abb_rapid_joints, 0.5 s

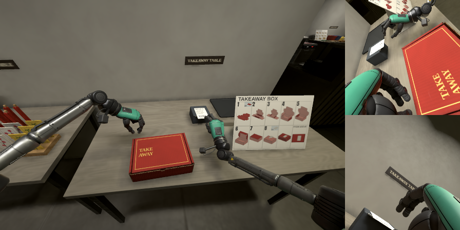R joints 32 43 -59 76 -89 -46 144, 636 -262 880, 91 2 -42, 42 1 91, 29, tips 15 25 124, 24 69 126, 6 69 125, -10 40 66, -21 39 60. L joints 61 40 -57 82 89 -69 -45, 543 132 934, 0 0 -100, -27 96 0, 12, tips 15 -33 125, 24 -60 125, 6 -60 125, -10 -40 66, -21 -39 59. Torso joints 300. Base. Head -5 35. Camera 118 -8 1366, 77 -7 -63, -9 -100 1
T_ROB_R: MoveAbsJ [32.0,42.9,-59.0,75.5,-89.0,-46.1,144.2], vmax, fine, tool0;
T_ROB_R: g_MoveTo 29.1;
T_ROB_R: Set_thumb [15.0,24.9,124.2];
T_ROB_R: Set_index [23.8,69.1,125.6];
T_ROB_R: Set_middle [6.1,69.0,125.3];
T_ROB_R: Set_ring [-9.7,39.8,66.1];
T_ROB_R: Set_little [-21.2,39.0,59.6];
T_ROB_L: MoveAbsJ [61.3,40.5,-56.7,82.0,89.5,-68.9,-45.0], vmax, fine, tool0;
T_ROB_L: g_MoveTo 11.6;
T_ROB_L: Set_thumb [15.0,-33.4,124.7];
T_ROB_L: Set_index [23.7,-60.1,125.5];
T_ROB_L: Set_middle [6.1,-59.9,125.3];
T_ROB_L: Set_ring [-9.8,-40.2,66.1];
T_ROB_L: Set_little [-21.1,-39.0,59.2];
Set_torso [299.7];
Set_base [0.0,0.0,0.0];
Set_head [-4.9,35.1];

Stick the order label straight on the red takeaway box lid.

T_ROB_R: MoveAbsJ [35.3,38.7,-60.7,67.0,-92.6,-45.7,149.2], vmax, fine, tool0;
T_ROB_R: g_MoveTo 27.7;
T_ROB_R: Set_thumb [15.0,25.9,124.2];
T_ROB_R: Set_index [23.8,68.1,125.6];
T_ROB_R: Set_middle [6.1,68.0,125.3];
T_ROB_R: Set_ring [-9.8,39.9,66.5];
T_ROB_R: Set_little [-21.8,39.0,59.6];
T_ROB_L: MoveAbsJ [61.3,40.5,-56.7,82.1,89.4,-68.9,-44.9], vmax, fine, tool0;
T_ROB_L: g_MoveTo 11.1;
T_ROB_L: Set_thumb [15.4,-33.4,124.5];
T_ROB_L: Set_index [23.9,-59.6,125.1];
T_ROB_L: Set_middle [6.2,-60.0,125.4];
T_ROB_L: Set_ring [-10.0,-39.8,66.0];
T_ROB_L: Set_little [-20.9,-39.0,59.2];
